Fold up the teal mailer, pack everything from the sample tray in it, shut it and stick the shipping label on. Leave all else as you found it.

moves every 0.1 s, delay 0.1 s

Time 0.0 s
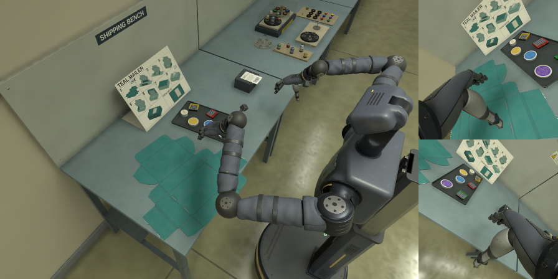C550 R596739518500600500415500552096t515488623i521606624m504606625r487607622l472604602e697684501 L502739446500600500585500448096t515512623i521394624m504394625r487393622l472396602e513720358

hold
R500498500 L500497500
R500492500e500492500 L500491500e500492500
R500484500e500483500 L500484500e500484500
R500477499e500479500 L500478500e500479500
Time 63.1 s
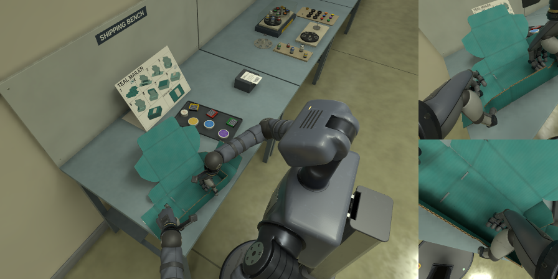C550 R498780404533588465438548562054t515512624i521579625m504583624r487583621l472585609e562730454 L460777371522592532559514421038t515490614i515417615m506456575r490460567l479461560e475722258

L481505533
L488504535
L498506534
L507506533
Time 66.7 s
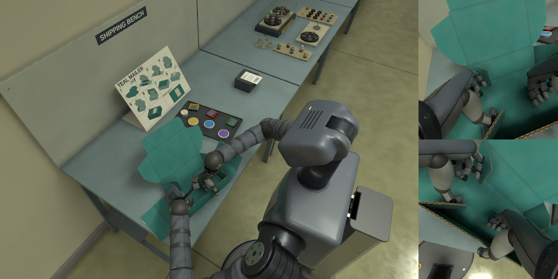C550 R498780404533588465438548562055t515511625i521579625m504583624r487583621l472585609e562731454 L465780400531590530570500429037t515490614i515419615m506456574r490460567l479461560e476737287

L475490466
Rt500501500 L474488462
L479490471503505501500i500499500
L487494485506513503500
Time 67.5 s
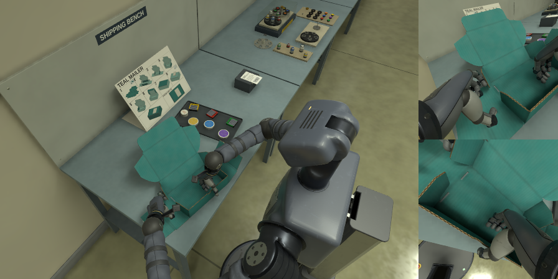C550 R498780404533588465438548562056t515510624i521579625m504583624r487583621l472585609e562731454 L452774382534588532542516411038t515490614i515417615m506456574r490460567l479461560e469723270

L493498496511522506500
L494498496512524505500
L493498495513527506500
L492497494514528507500
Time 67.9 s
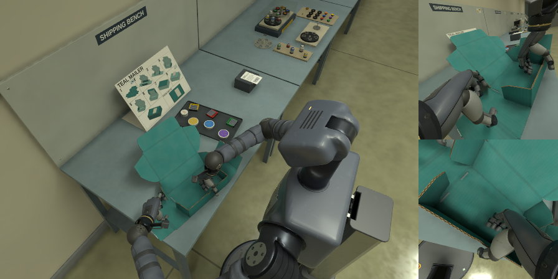C550 R498780404533588465438548562056t515510624i521579625m504583624r487583621l472585609e562731454 L449773380539585535506535407038t515490614i515417615m506456574r490460567l479461560e470728276

L492496494514529507500
L493496494513529507500
L493496494513528507500
L494497494512527507500
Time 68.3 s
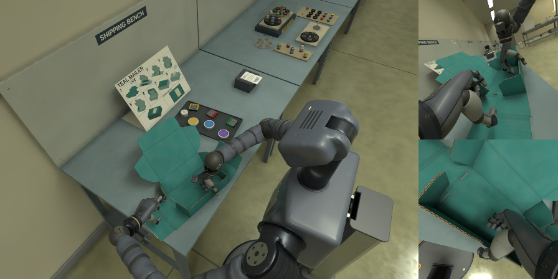C550 R498780404533588465438548562056t515510624i521579625m504583624r487583621l472585609e562731454 L446771376545582535464553423038t515490614i515417615m506456574r490460567l479461560e467728291

L495497494511525507500
L496498496508519505500
L498499499
hold
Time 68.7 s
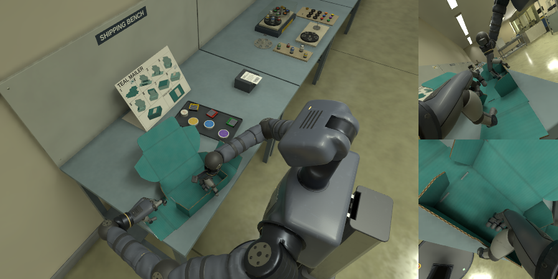C550 R498780404533588465438548562056t515510624i521579625m504583624r487583621l472585609e562731454 L445769375549581533442559443038t515490614i515417615m506456574r490460567l479461560e464723303

hold
hold
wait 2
L498501501
L498501502500501500500
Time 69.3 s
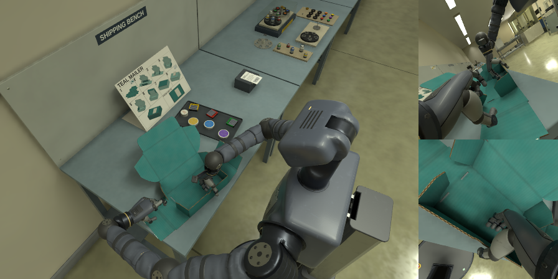C550 R498780404533588465438548562056t515510624i521579625m504583624r487583621l472585609e562731454 L445769374549581532442558443038t515490614i515417615m506456574r490460567l479461560e464723304

L499501502
hold
hold
Lt504498501i500497501m500500501
Lt529484503i501485502m500501515r500501504l500500501
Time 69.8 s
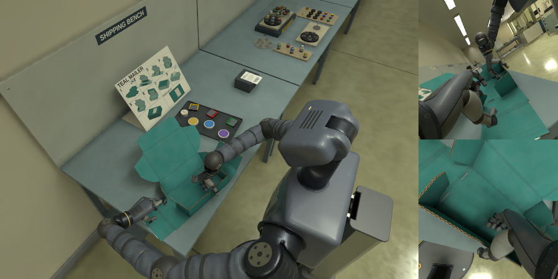C550 R498780404533588465438548562056t515510624i521579625m504583624r487583621l472585609e562731454 L445769375549581532442558443038t515490614i515417615m506456574r490460567l479461560e464723305

Lt549463494i504462497m498471546r498491534l499500514
Lt550443478i509450485m497419543r494449553l492478540
Lt524434465i508459480m499399512r492405530l483437536
Lt494442464i507483489m501427484r494413499l479423510
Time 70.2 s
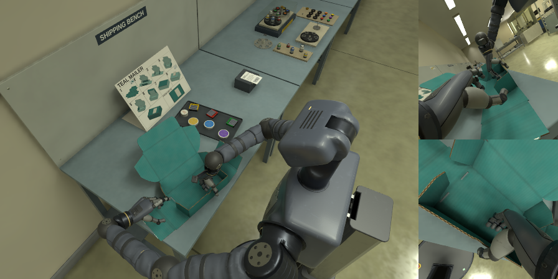C550 R498780404533588465438548562056t515510624i521579625m504583624r487583621l472585609e562731454 L445769375549581532442558443043t573444603i521369608m503401627r485431617l476451592e464723305

Lt481464478i504494494r499453482l487442485
Lt483483490i502497497m500490491r501486490l498478487
Lt491495499i501497497m500494494r501492492l502492493
L502505510500497500500t496499501r500495494l501496496
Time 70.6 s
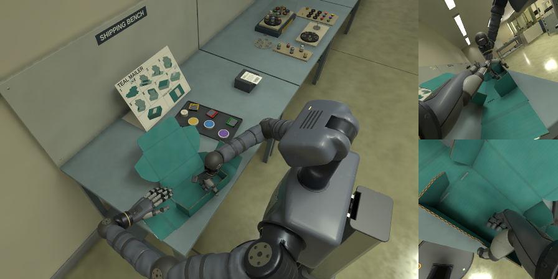C550 R498780404533588465438548562056t515510624i521579625m504583624r487583621l472585609e562731454 L445769375549581532442558443028t558396573i526357597m504350605r483360603l460381589e464723305

L506512526500493500500r500499499
L510516538500491500500m500499499r499497496e507508512
L510517541500490500500
L507519532500492500500
